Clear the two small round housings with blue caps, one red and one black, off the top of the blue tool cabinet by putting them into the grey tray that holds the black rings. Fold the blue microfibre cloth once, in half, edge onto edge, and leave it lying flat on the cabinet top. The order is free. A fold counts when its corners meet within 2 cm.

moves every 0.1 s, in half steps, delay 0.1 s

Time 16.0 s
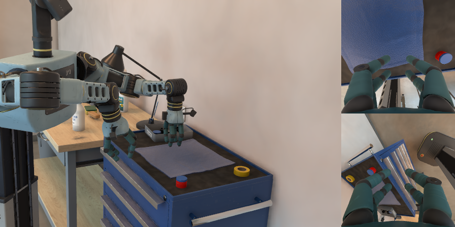C516 R464631573524595519403526496028t519478631i519522631m481522631r481478631e420561494 L507645639500600500530501405032t519524631i519477631m481476631r481524631e461606698

L526500358498504499500e567496387
L525506363500504497500
L525512370
L520516386
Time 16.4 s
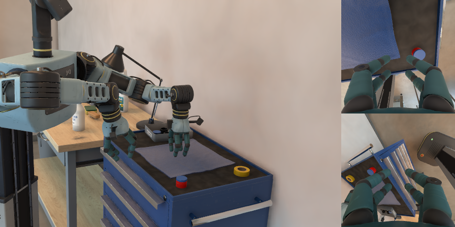C516 R464631573524595519403526496028t519478631i519522631m481522631r481478631e421560494 L512646618499600501528501404032t519524631i519477631m481476631r481524631e470605683

L514518413
L508516443
L504512472
hold
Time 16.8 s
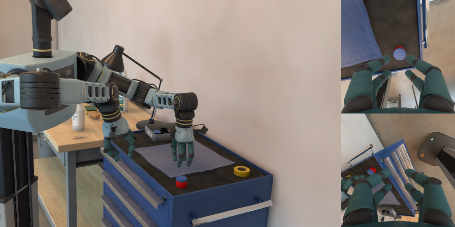C516 R464631573524595519403526496028t519478631i519522631m481522631r481478631e421560494 L514648603500600501528501404032t519524631i519476631m481476631r481524631e474605668

hold
hold
hold
hold
hold
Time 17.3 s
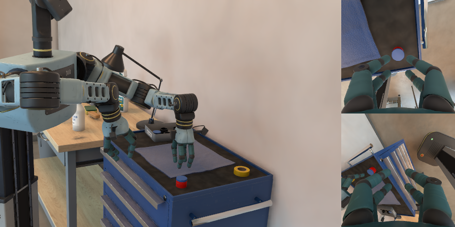C516 R464631573524595519403526496028t519478631i519522631m481522631r481478631e420560494 L515649603500600500528500404032t519524631i519476631m481476631r481524631e474606667

hold
L498498503
hold
hold
L499500502
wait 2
L497520500t500506500i500493500m500494500r500506500
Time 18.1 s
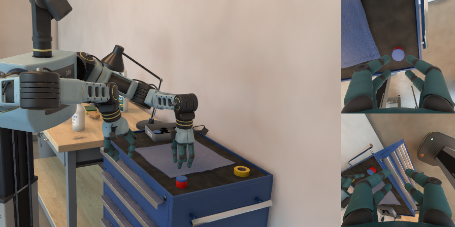C516 R464631573524595519403526496028t519478631i519522631m481522631r481478631e420560494 L515649603500600500528500404032t519524631i519476631m481476631r481524631e474606667

L497542500t500507500i500492500m500493500r500507500
L497564500
L498572503i500497500
L497566500
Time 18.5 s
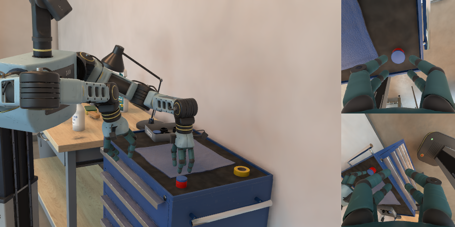C516 R464631573524595519403526496028t519478631i519522631m481522631r481478631e420560494 L515656603500600501528500404045t519530631i519470631m481470631r481530631e473608667

L496554502
L497532500
hold
hold
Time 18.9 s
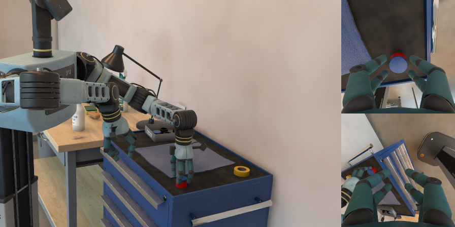C516 R464631573524595519403526496028t519478631i519522631m481522631r481478631e420560494 L515665603500600500528500404045t519531631i519469631m481469631r481531631e472610667

hold
hold
Lt500495500i500505500m500504500r500495500
hold
Lt500495500i500505500m500504500r500495500
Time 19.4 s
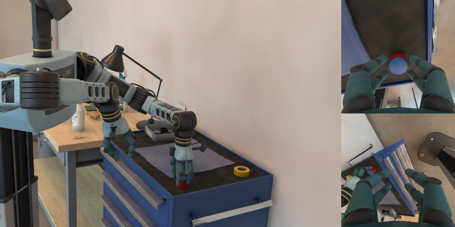C516 R464631573524595519403526496028t519478631i519522631m481522631r481478631e420560494 L515665603500600500528500404041t519529631i519471631m481471631r481529631e471611667

Lt500495500i500505500m500504500r500495500
Lt500495500i500505500m500504500r500495500
Lt500495500i500505500m500504500r500495500
Lt500495500i500505500m500504500r500495500
